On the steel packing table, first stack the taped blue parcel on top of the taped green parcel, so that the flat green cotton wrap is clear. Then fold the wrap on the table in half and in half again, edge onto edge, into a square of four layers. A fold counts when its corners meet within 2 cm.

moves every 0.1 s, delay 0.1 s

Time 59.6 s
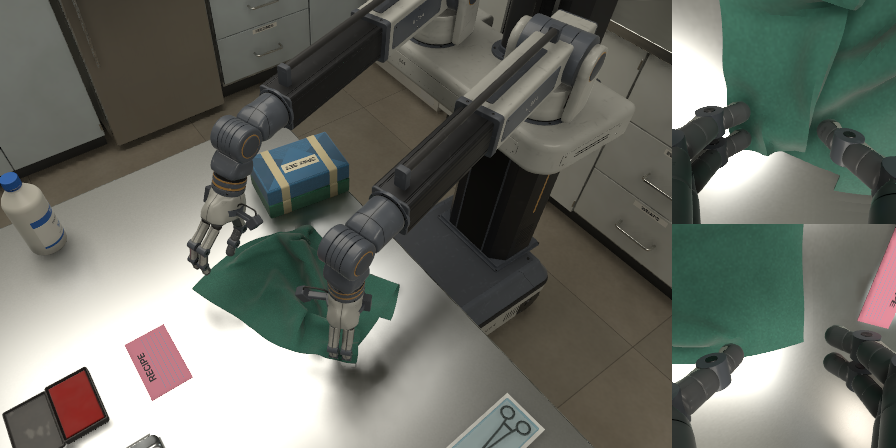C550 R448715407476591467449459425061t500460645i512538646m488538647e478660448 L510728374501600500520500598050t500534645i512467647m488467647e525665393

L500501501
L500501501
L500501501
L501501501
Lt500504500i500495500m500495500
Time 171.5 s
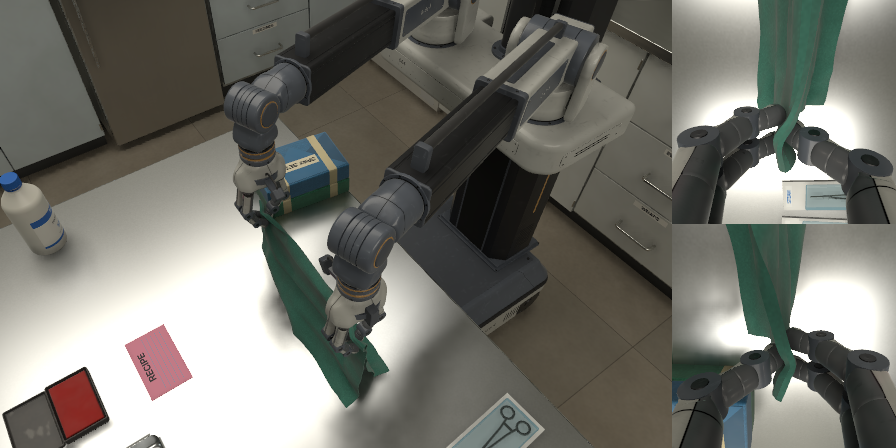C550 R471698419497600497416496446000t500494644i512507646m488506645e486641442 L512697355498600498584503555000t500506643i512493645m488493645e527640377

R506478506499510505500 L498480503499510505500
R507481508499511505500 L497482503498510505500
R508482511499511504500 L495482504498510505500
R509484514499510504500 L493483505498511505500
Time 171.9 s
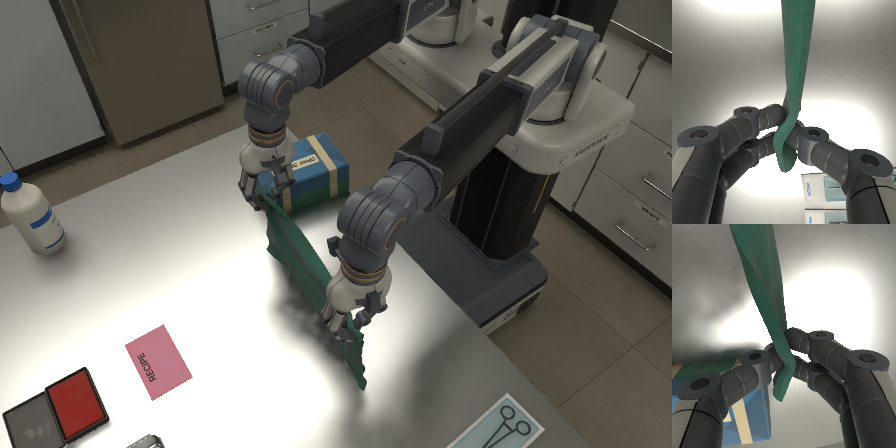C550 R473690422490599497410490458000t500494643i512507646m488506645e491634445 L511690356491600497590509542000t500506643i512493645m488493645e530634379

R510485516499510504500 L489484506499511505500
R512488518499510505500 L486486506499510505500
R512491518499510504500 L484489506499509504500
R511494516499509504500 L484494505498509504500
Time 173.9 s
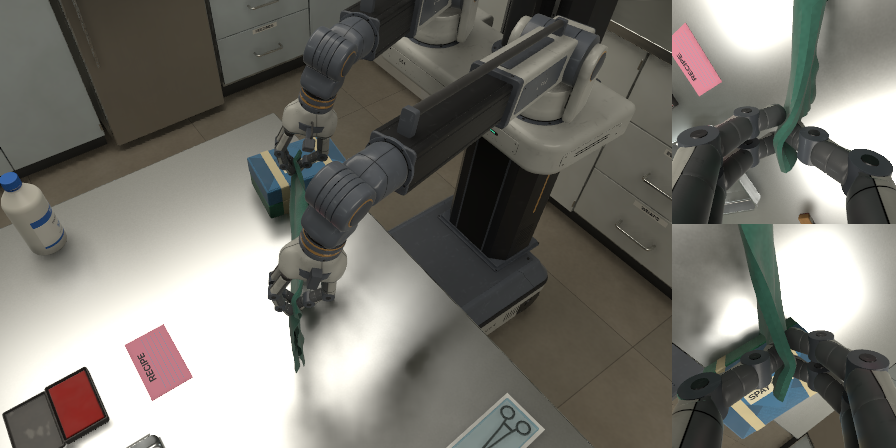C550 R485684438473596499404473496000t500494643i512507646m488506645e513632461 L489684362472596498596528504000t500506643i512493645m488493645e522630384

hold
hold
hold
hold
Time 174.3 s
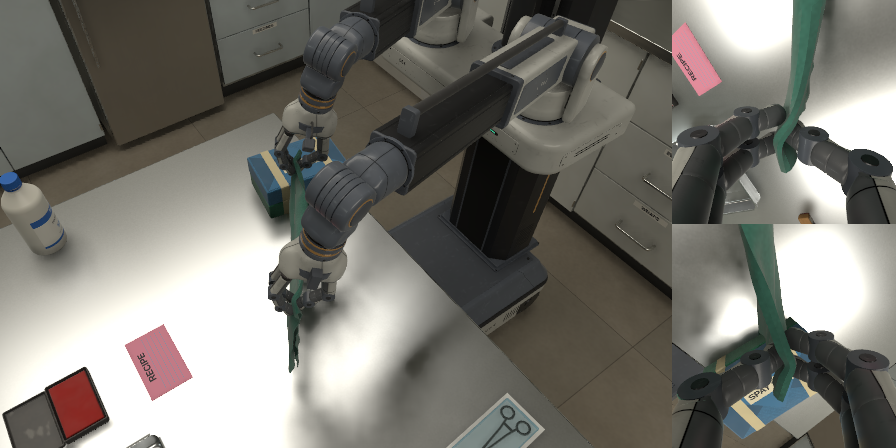C550 R485684438473596499404473496000t500494643i512507646m488506645e513632461 L489684362472596498596528504000t500506643i512493645m488493645e522630384

hold
hold
hold
hold
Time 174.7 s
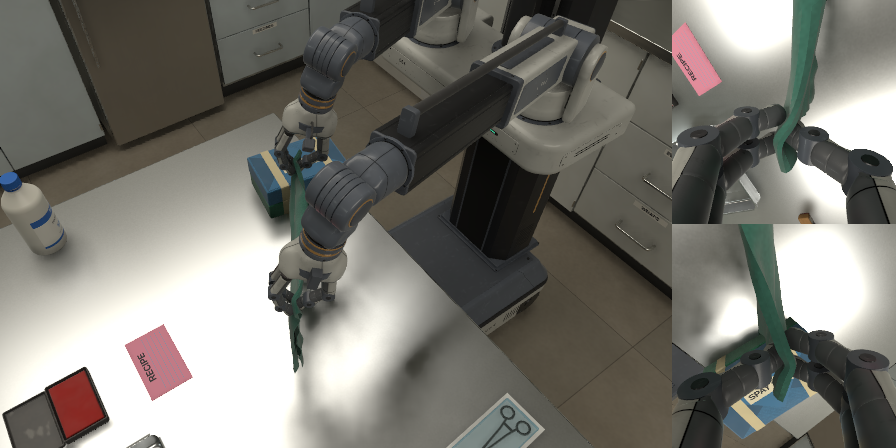C550 R485684438473596499404473496000t500494643i512507646m488506645e513632461 L489684362472596498596528504000t500506643i512493645m488493645e522630384

hold
hold
hold
hold
hold
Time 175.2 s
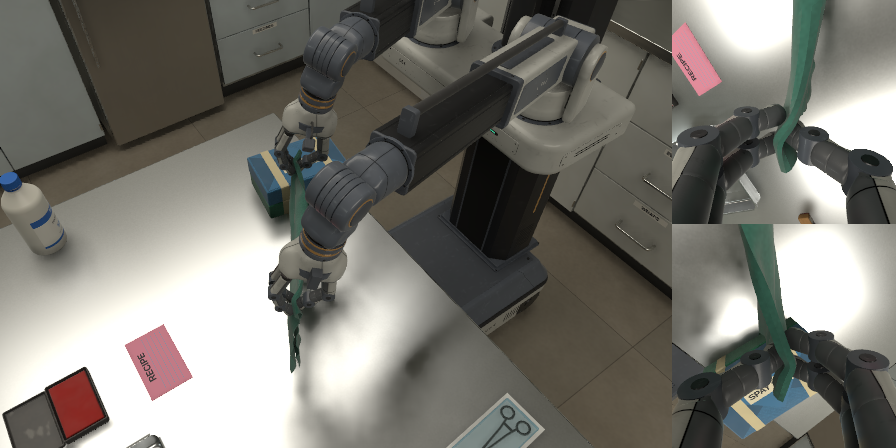C550 R485684438473596499404473496000t500494643i512507646m488506645e513632461 L489684362472596498596528504000t500506643i512493645m488493645e522630384

hold
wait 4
R501502502 L500501502
R502505502 L500505502
R503508502 L501508502
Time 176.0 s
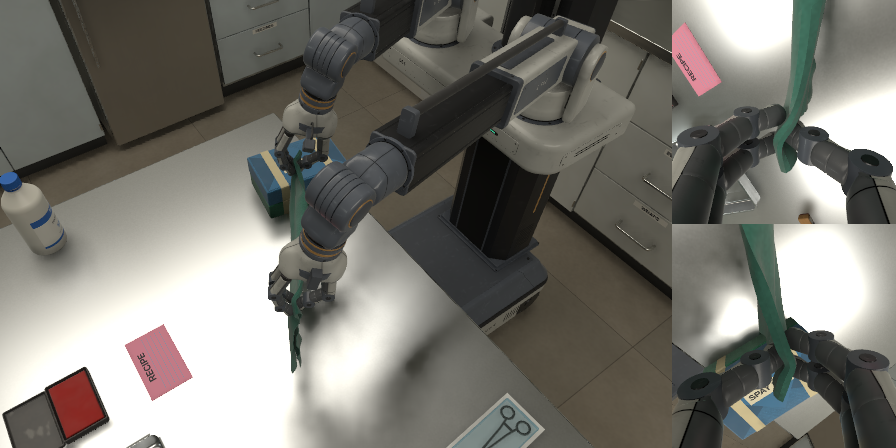C550 R485685438473596500404473496000t500494643i512507646m488506645e513632461 L489685363472596498596528504000t500506643i512493645m488493645e522631384

R503508502 L502509501
R503508502 L503508501
R505507502 L504508502
R508507502 L507508502500500499500
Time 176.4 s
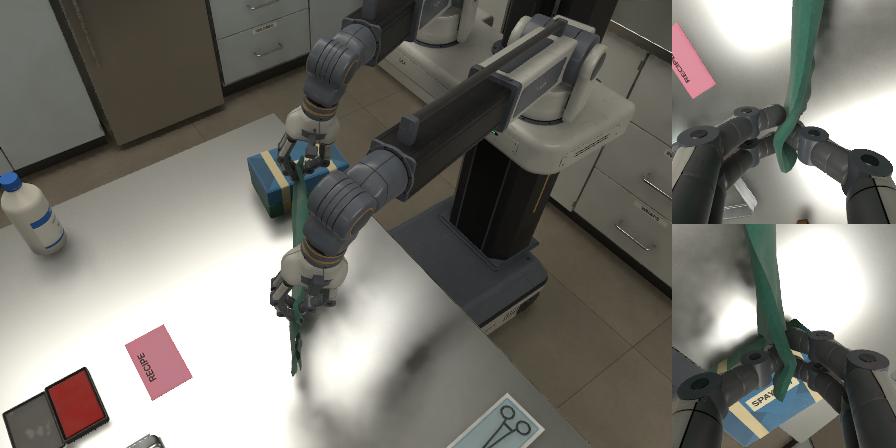C550 R486689439473596499404473496000t500494643i512507646m488506645e514635461 L490689363472596498596528504000t500506643i512493645m488493645e522634384

R511506501 L511507502
R514506501500500499500 L514507501
R516506501 L515507502
R516508503 L515508502
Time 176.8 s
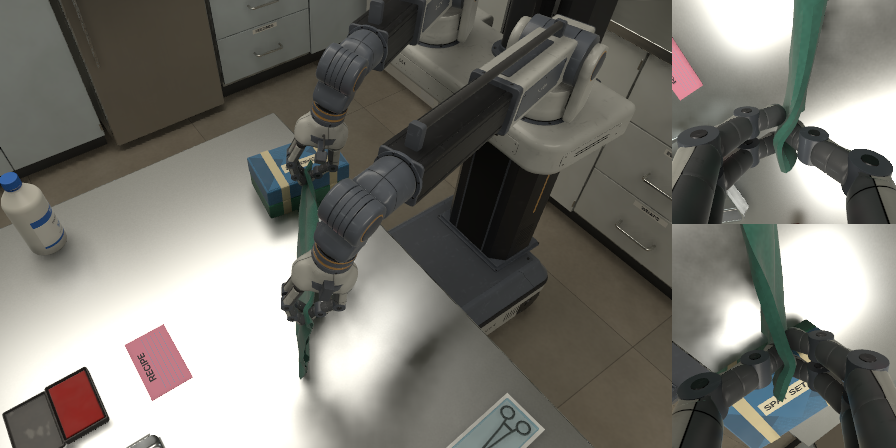C550 R491692439474596500404474496000t500494643i512507646m488506645e517638462 L494693363473596498596527504000t500506643i512493645m488493645e525637384

R515509503 L515509502
R515510503 L515510502500500499500
R515511502 L515511502
R514511501 L514511502
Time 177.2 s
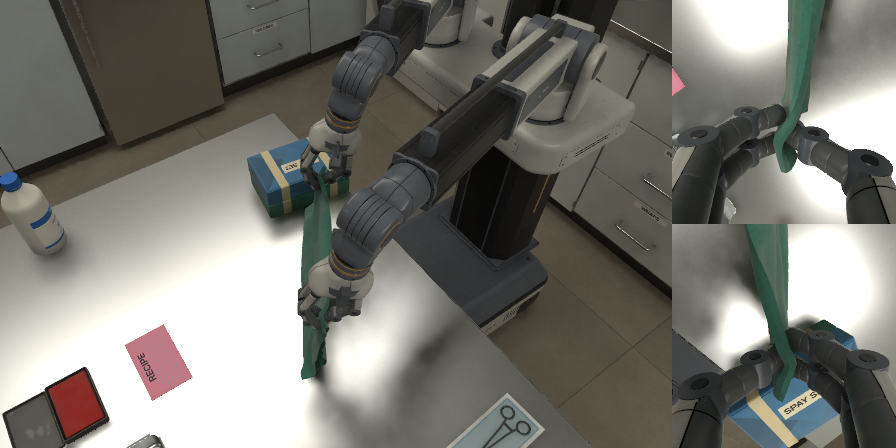C550 R497697439474596500404474496000t500494643i512507646m488506645e522641463 L500697364474596498596526504000t500506643i512493645m488493645e530641385

R514511500 L514511502
R514512500500500499500 L514512502
R514514502 L514513502
R513513502 L513513502500500499500
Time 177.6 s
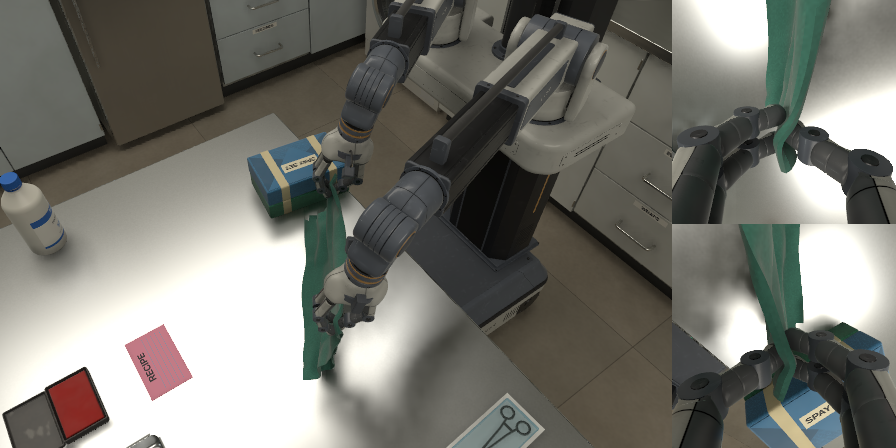C550 R502702439474597500403474496000t500494643i512507646m488506645e527646463 L506703364474597498596526504000t500506643i512493645m488493645e535646386

R513512502 L513513502
R513513502 L514513502
R513514502 L515513502
R513514501 L514512502
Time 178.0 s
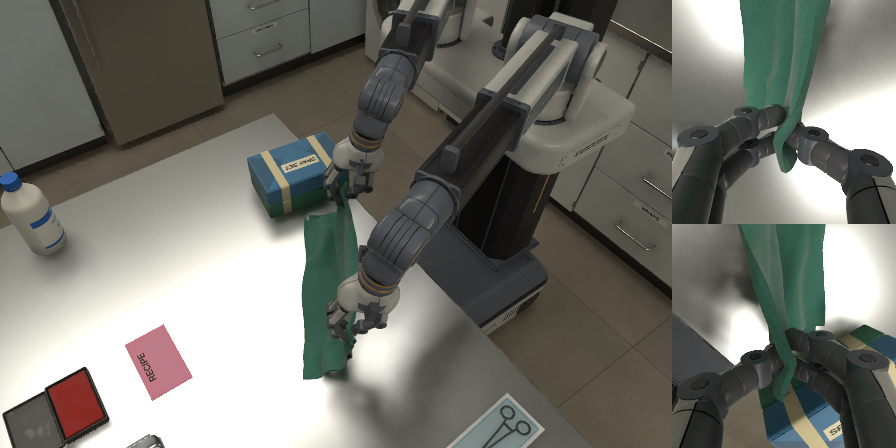C550 R507708440474597500403474496000t500494643i512507646m488506645e531651464 L511709364475597499597525504000t500506643i512493645m488493645e540651387

R514514501499500499500 L513512501
R513513502 L512512501500500499500
R512513502 L512512501
R511512501 L512511501
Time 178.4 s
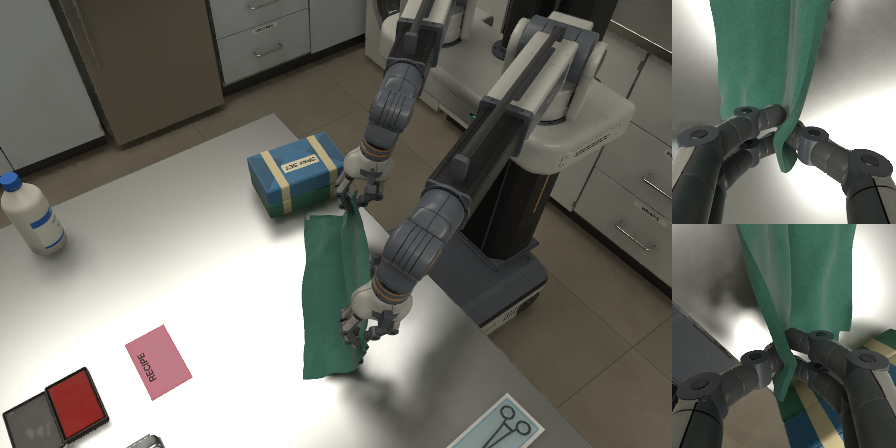C550 R513714440475597499403475496000t500494643i512507646m488506645e535656465 L516714364475597499597525504000t500506643i512493645m488493645e544655387

R511511501 L512511501
R511510502 L511509501
R511509502500500499500 L511508501
R510508502 L510508501
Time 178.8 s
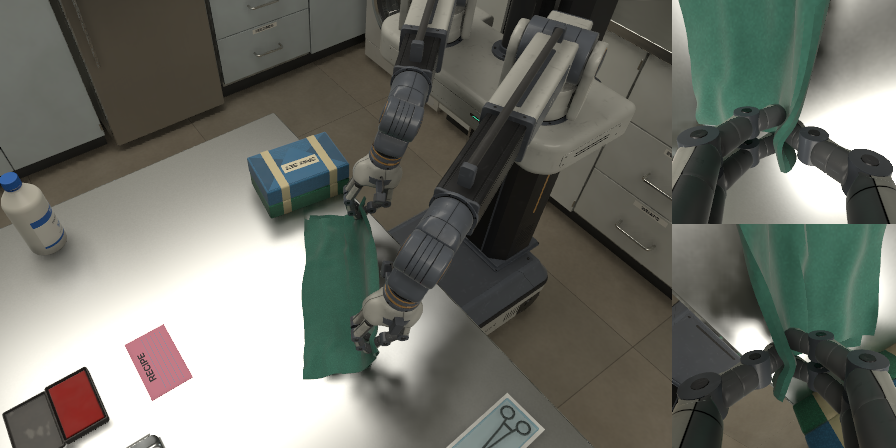C550 R517719440475597499403475496000t500494643i512507646m488506645e538660465 L521719364475597499597525504000t500506643i512493645m488493645e548660388

R509508501 L510509501500500499500
R508508501 L508508502
R507507500 L507506502
R506506500 L506505502
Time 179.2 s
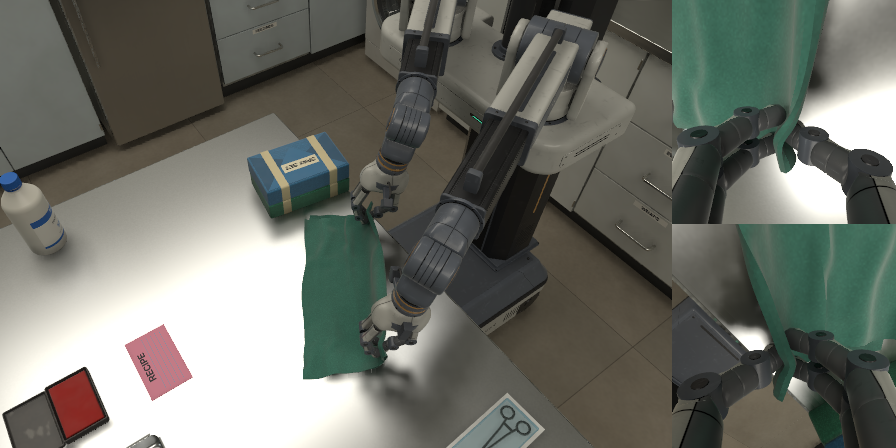C550 R521723440476597499403476496000t500494643i512507646m488506645e541663465 L524723365476597499597524504000t500506643i512493645m488493645e551663388

R505505501 L505504501
L502502501
hold
R500499501
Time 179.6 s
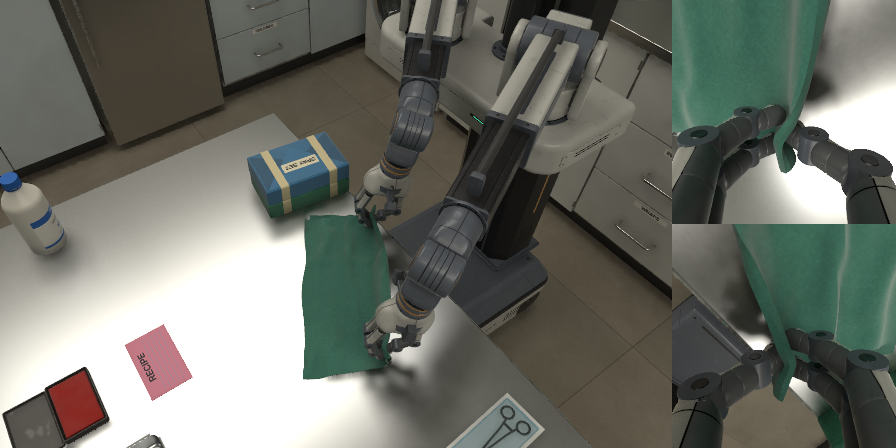C550 R522725440476597499403476496000t500494643i512507646m488506645e543665465 L526725365476597499597524504000t500506643i512493645m488493645e553665388

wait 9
Lt500494497m500505498
Rt500502499i500497499m500499499 Lt500499500i500501500m500501500
Rt500495501i500504500m500505500 Lt500506502i500495501m500496501
Rt500491502i500507501m500507501 Lt500509503i500493502m500493502
Rt500490502i500508501m500508502 Lt500509503i500493502m500493502
Rt500494501i500505501m500505501 Lt500505501
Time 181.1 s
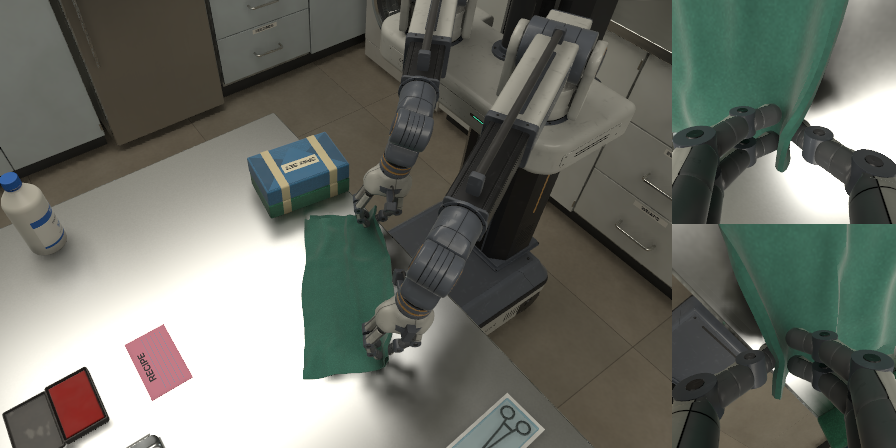C550 R522725440476597499403476496005t500489645i512511646m488511646e543665465 L526725365476597499597524504006t500512645i512489646m488489646e552665388

Rt500493500i500507500m500507500 L501498501t500507500i500493500m500493500
R502497501t500492500i500508500m500508500 L502498501t500508500i500491500m500491500
R504496501t500494500i500506500m500506500 L503497501t500505500i500495500m500495500
R506495501t500488500i500512500m500512500 L505495501t500510500i500489500m500489500
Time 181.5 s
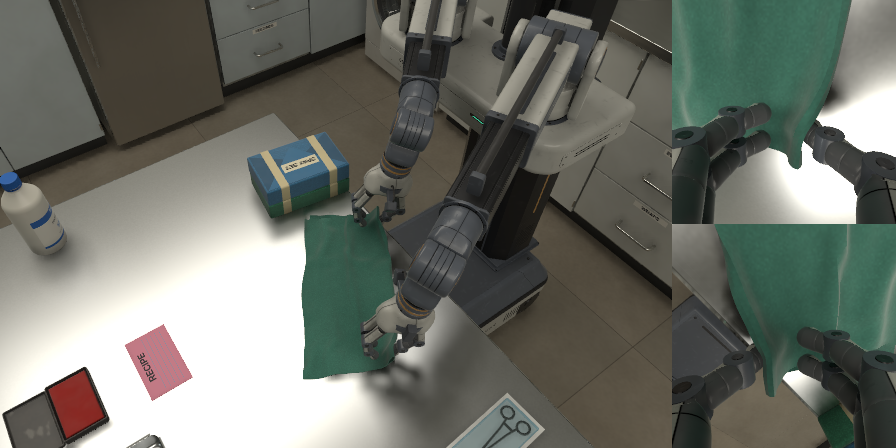C550 R522724440476597499403476496022t500480645i512519646m488519646e543665465 L526725365476597499597524504023t500521646i512481647m488481647e553665388

R506494501t500494500i500506500m500506500 L506493501t500505500i500495500m500495500
R505492501t500488500i500512500m500512500 L506491501t500512500i500487500m500487500
R504490501t500487500i500513500m500513500 L505490500t500514500i500486500m500486500
R502489501i500512500m500512500 L503489500
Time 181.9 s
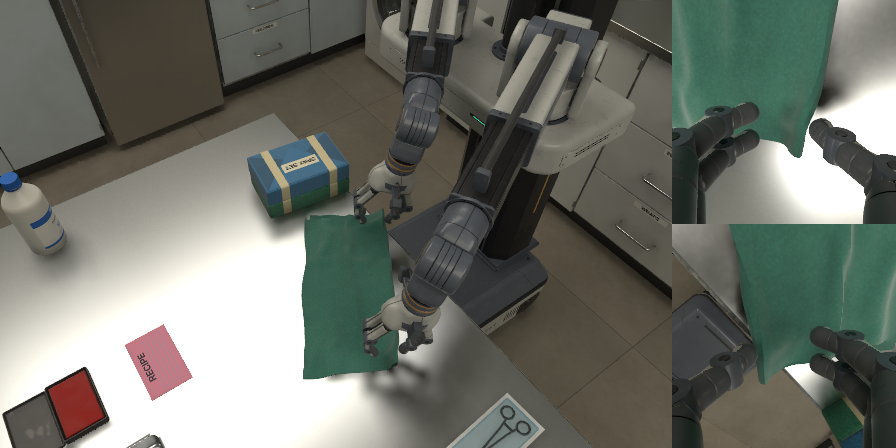C550 R525722440476597499403476496043t500469645i512529647m488529646e545663465 L528722365476597499597524504042t500530646i512471647m488471647e554663389

R500487501 L502489499i500492500m500492500
R500486501 L501489500
R500484501500501500500 L501488500500502500500
R501484500499504499500 L500487500500505500500
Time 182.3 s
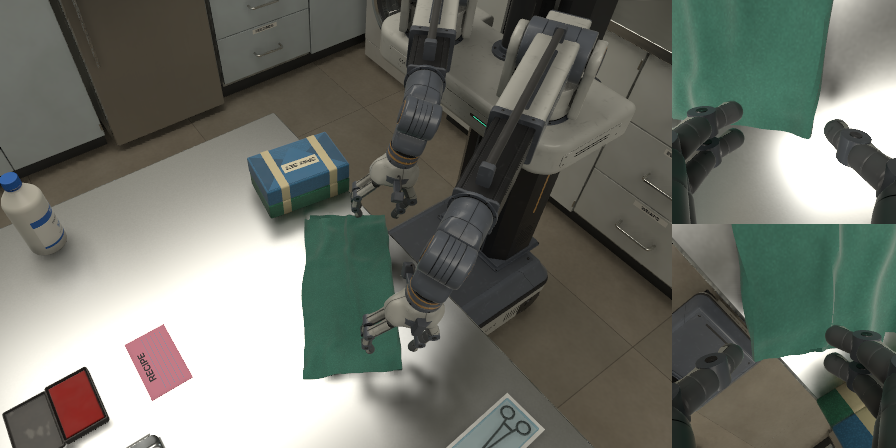C550 R525717440476597499403476496061t500460645i512539647m488539646e545659466 L529719364476597499597524504061t500539646i512461647m488461647e555660388

R500485499498508498500 L500486500499508499500
R498485497497511498500 L500487501498510499500
R495484494497512498500 L500486504498512499500
R492484492497512498500 L500484506498513499500
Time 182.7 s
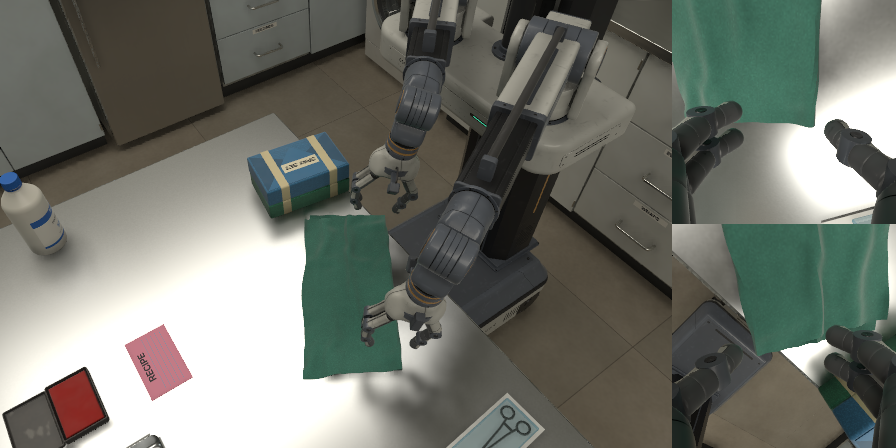C550 R524712439478598499403478508062t500460645i512539647m488539646e544654465 L529714364477597500597523492062t500540646i512461647m488461647e555656387

R490484490497513498500 L501483508498514499500
R488485488496514497500 L502483511498515498500
R487486486496515497500 L503483513498515498500
R486489485496516497500 L502484513498515499500
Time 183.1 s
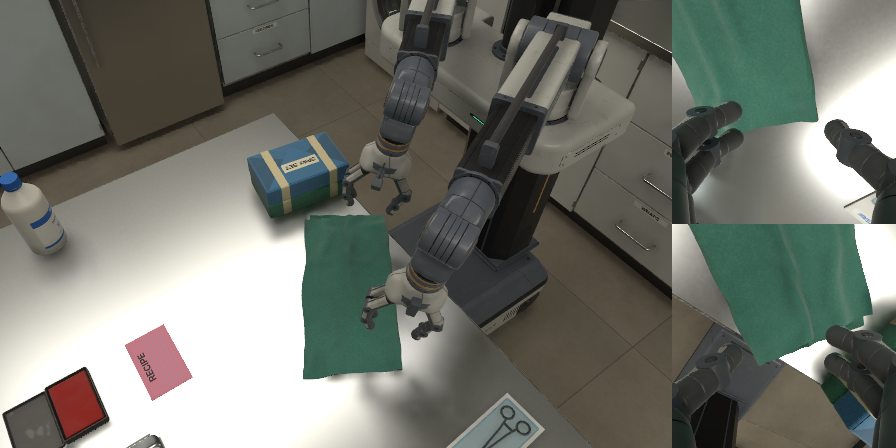C550 R520706434482598498405483528062t500460645i512539647m488539646e539649460 L529707367479598502594520472062t500540646i512461647m488461647e554651389

R487492485496516497500 L501487513498516499500
R487494486495516497500 L500491513497517499500
R487494487495516497500 L500494514497517498500
R487495488495517497500 L501496514497517498500
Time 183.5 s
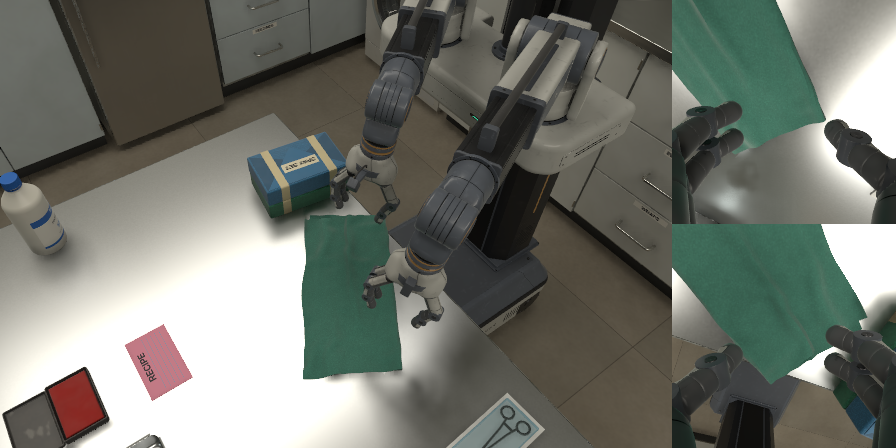C550 R515703428485599496414489549062t500460645i512539647m488539646e532646454 L529703372481598503585517451062t500540646i512461647m488461647e554646393

R486495487495517497500 L501496514497517498500
R486496486495517497500 L501495515498517498500
R487496486495517497500 L500495516498518498500
R487498486496517497500 L500496516497518499500
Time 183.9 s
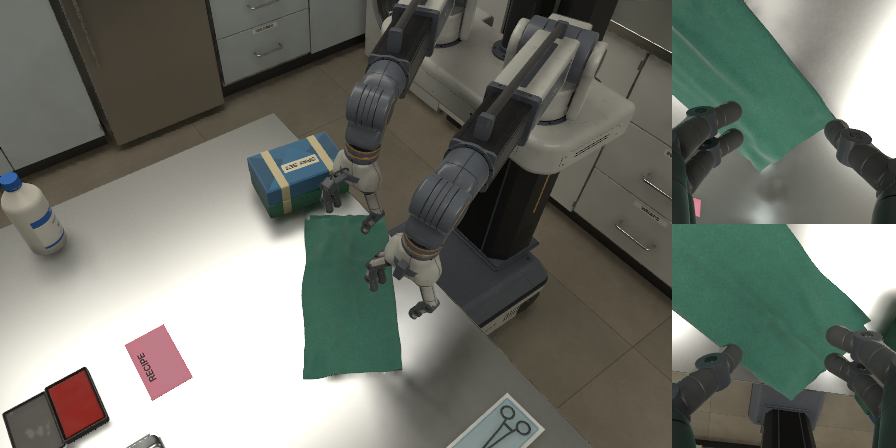C550 R509702422489599493428496569062t500460645i512539647m488539646e526645450 L529702378485599503571513431062t500540646i512461647m488461647e552645397

R486498486496517497500 L500497517497517499500
R486498485495517497500 L500497517497517498500
R487497485495517497500 L500498517498517498500
R487497485495516497500 L500498517498517498500
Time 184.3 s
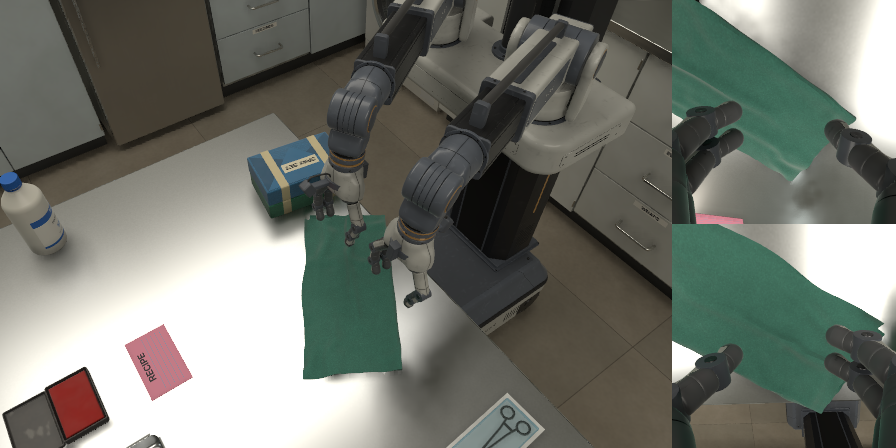C550 R504701416491599490446504584062t500460645i512539647m488539646e519644445 L529701385488599502552508415062t500540646i512461647m488461647e551644404

R487497485496516498500 L500498517498516499500
R488496486496515498500 L499498516498515499500
R489496487496515498500 L500499516498515499500
R490497488496514497500 L501498515498514498500
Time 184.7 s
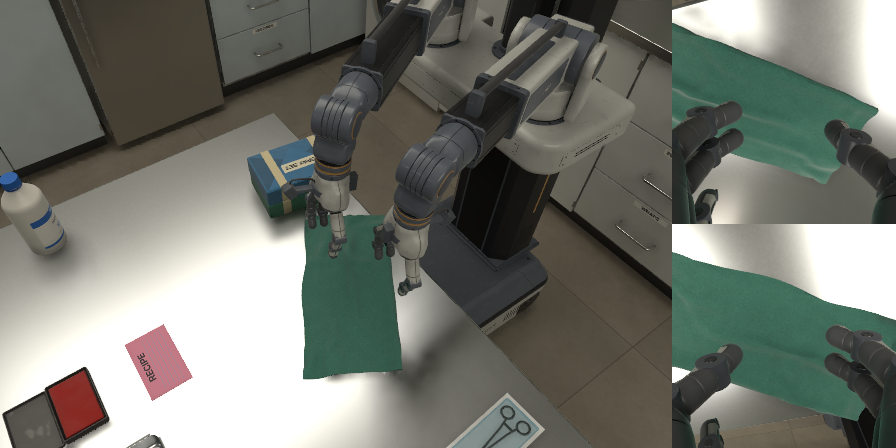C550 R499701409492599486466510594062t500460645i512539647m488539646e514644441 L529701391490599502532505406062t500540646i512461647m488461647e550644410

R490498489496513497500 L501498515498514499500
R489498490496513498500 L500498514498513499500
R489498491497512498500 L500498514498512499500
R491499490497511498500 L500498513498510499500
